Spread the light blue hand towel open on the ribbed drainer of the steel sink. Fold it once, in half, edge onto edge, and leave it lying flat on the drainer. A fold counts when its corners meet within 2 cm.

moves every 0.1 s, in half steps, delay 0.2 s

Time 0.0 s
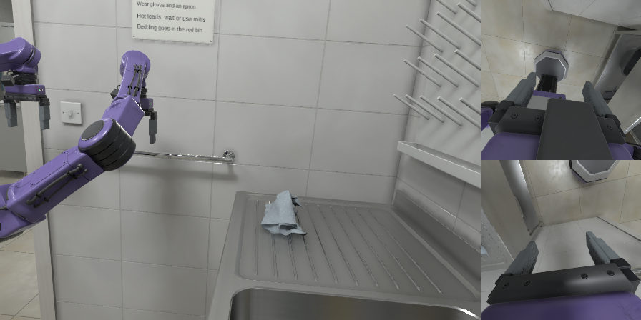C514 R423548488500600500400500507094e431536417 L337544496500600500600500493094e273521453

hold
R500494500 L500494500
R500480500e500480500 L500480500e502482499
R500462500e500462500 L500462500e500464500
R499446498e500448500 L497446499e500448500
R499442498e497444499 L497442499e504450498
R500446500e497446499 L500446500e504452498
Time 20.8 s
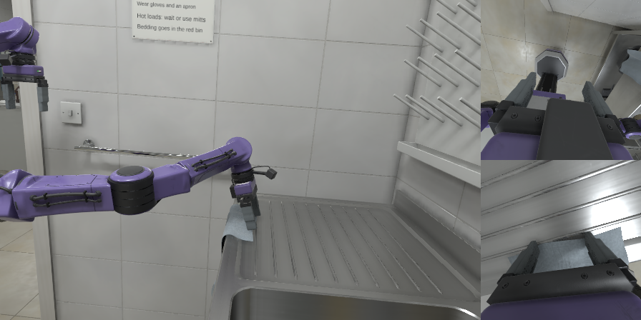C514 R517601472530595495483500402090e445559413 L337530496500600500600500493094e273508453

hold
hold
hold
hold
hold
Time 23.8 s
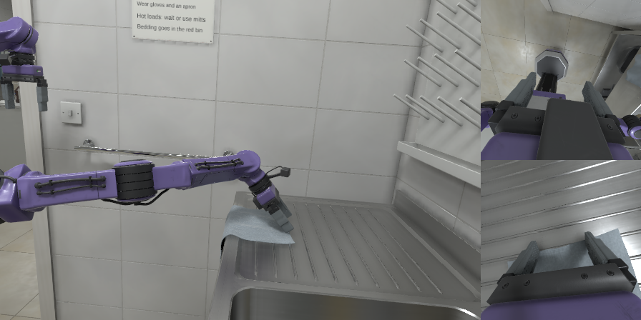C514 R547600471569572492489500401090e444558423 L337530496500600500600500493094e273508452

R551504471497506473500
R542504462496510482500
R534506452498516490500
R525506443499518494500
R518506437498520496500
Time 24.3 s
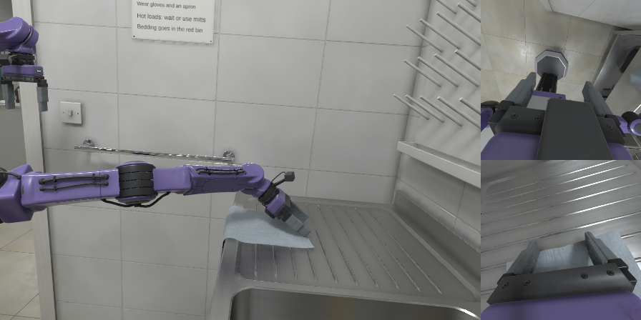C514 R557599465581558487484500401090e443560425 L337530496500600500600500493094e273508452

R511506432499522498500
R509506431499522498500
R506506430499522498500
R506506430499520498500
R506506430499520498500
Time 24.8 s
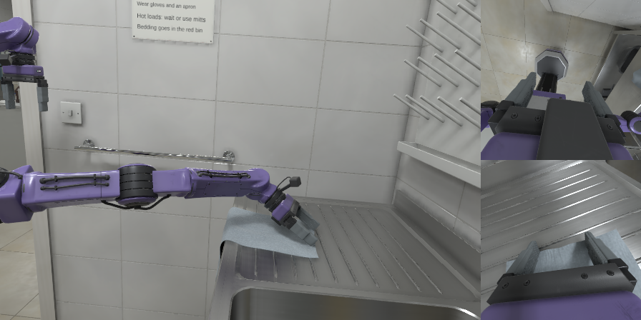C514 R560599452580555474469500405090e443561426 L337530496500600500600500493094e273508453

R506506430499522498500
R504506435499520498500
R503506453499514498500
hold
hold
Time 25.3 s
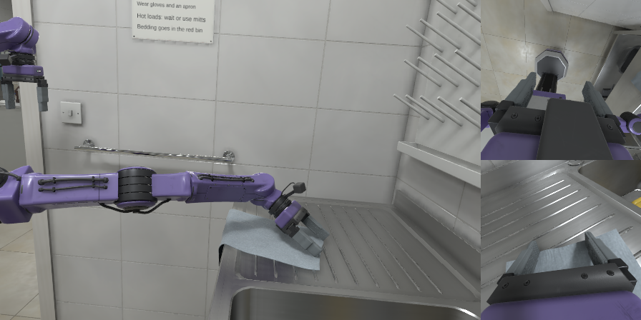C514 R561599437576553462455500411090e444562421 L337530496500600500600500493094e273508453

hold
hold
hold
hold
hold
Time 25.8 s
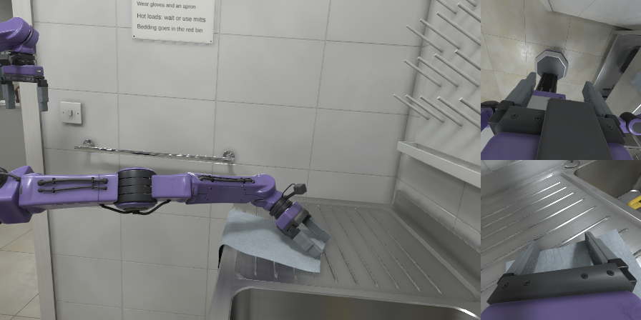C514 R561599436576552461454500411090e444562421 L337530496500600500600500493094e273508453

hold
hold
hold
hold
hold
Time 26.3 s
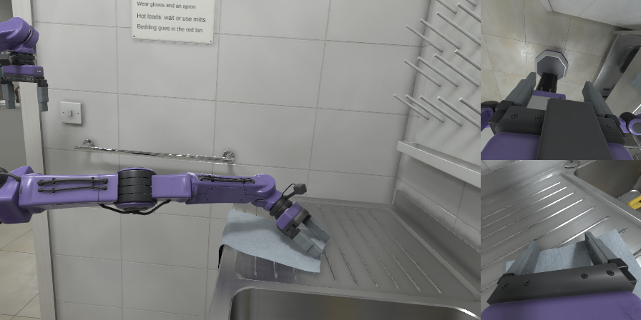C514 R561599436576552461454500411090e444562421 L337530496500600500600500493094e273508453

hold
hold
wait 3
R501508473501506502500
R504508450500512500500
R507506431500516500500
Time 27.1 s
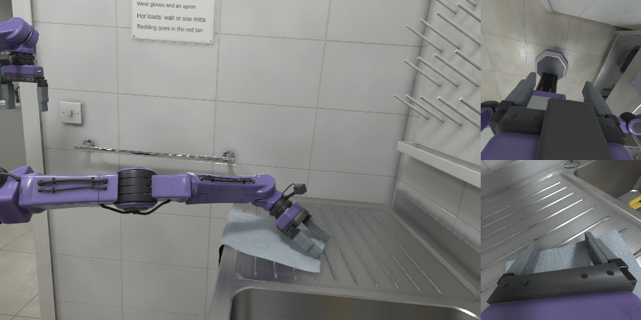C514 R561599435575552460453500412090e444562421 L337530496500600500600500493094e273508453

R508506429500516500500
R505506428500516500500
R504506429500516500500
R505508426500516500500e498518510
R504508430500516500500e495530533
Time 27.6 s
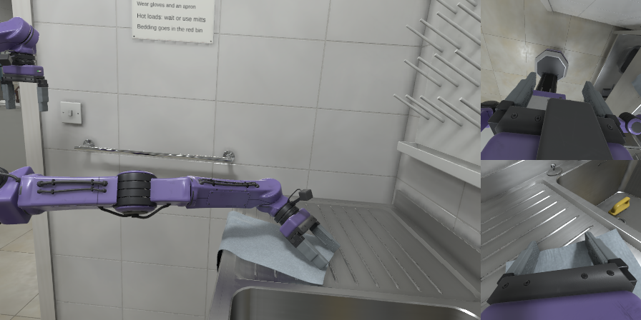C514 R562599421571552451443500418090e445564418 L337530496500600500600500493094e273508453

R504508455e496530530
Re497520514
R501508493
hold
hold
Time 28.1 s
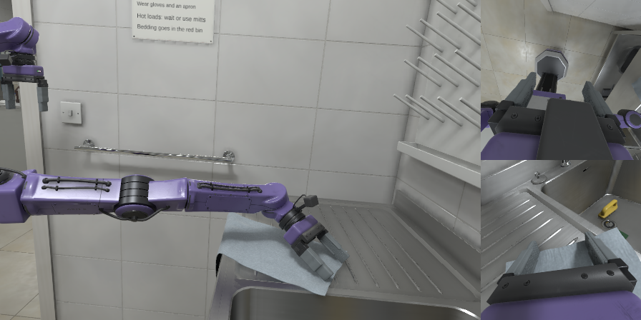C514 R563599412567551446438500422090e444568423 L337530496500600500600500493094e273508453

hold
hold
hold
hold
hold
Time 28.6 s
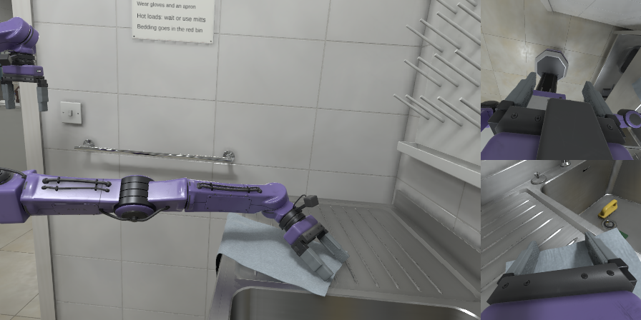C514 R563599412567551446438500422090e444568423 L337530496500600500600500493094e273508452

hold
hold
hold
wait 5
R514506496500492500500e504494485
R528506494500482500500
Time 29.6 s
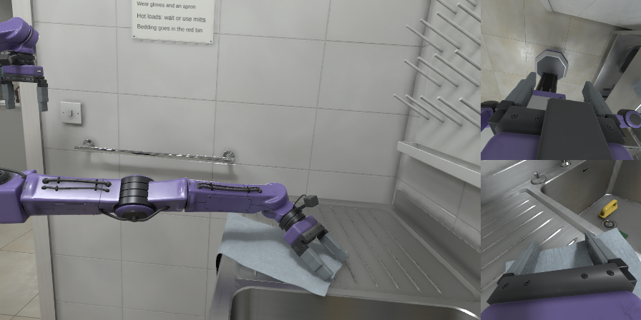C514 R563599412567551446438500422090e444568423 L337530496500600500600500493094e273508452

R536508493499474498500
R535508491499472498500e503506481
R524508496e502508490
R514508496500490500500e500506496
Re499502498
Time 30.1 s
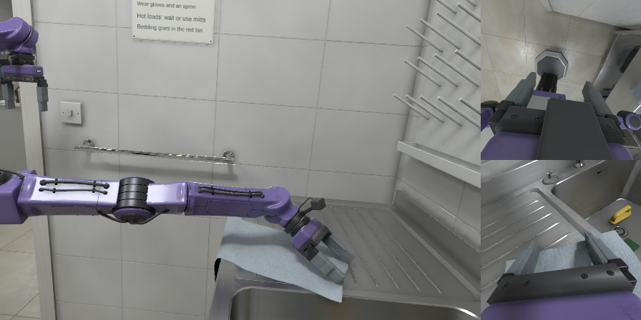C514 R568599411575550456450500414090e445568420 L337530496500600500600500493094e273508453

hold
hold
hold
hold
hold
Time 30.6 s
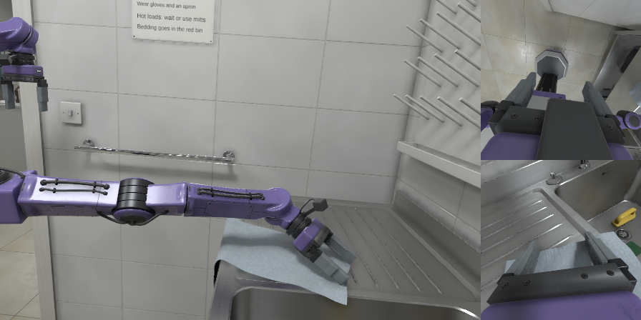C514 R569599411576549458452500412090e445569419 L337530496500600500600500493094e273508453

hold
hold
hold
hold
R500498496502498504500e504484465
R497492499502496504500e507478431
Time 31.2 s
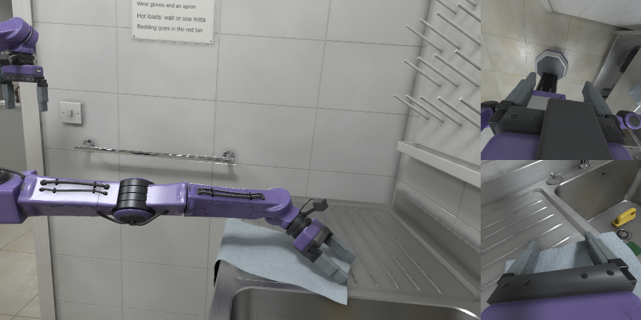C514 R569599411576549458452500412090e445569419 L337530496500600500600500493094e273508453

R493486505502494504500e508490420
R490478511502494499500e504512430
R490472511501494497500e502514449 Le498496501
R492474506499494498500
R481474517499482507500
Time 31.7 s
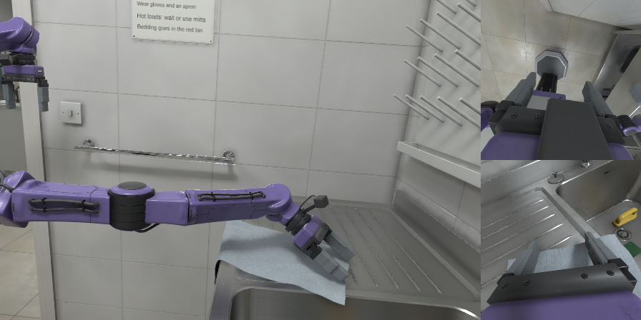C514 R568597411576551461454500411090e446567408 L338530496500600500600500493094e273507453

R463464536500462515500
R440456557502442523500
R420452572502426530500
R412460582502416534500e482524440
R410470590501410537500
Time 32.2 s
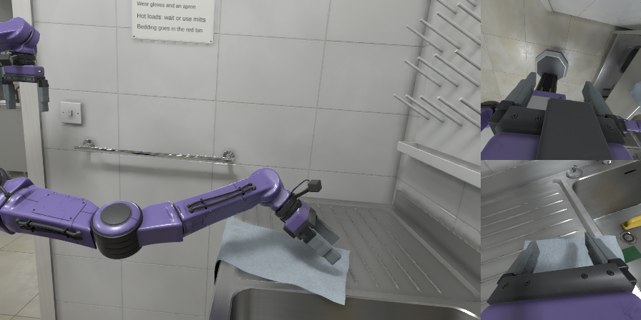C514 R560589419578559481479497402090e444573394 L338530496500600500600500493094e273507453

R414484588496410537500
R417496589489410535500
R420512587482410534500
R424524586479410531500
R427532582476410530500
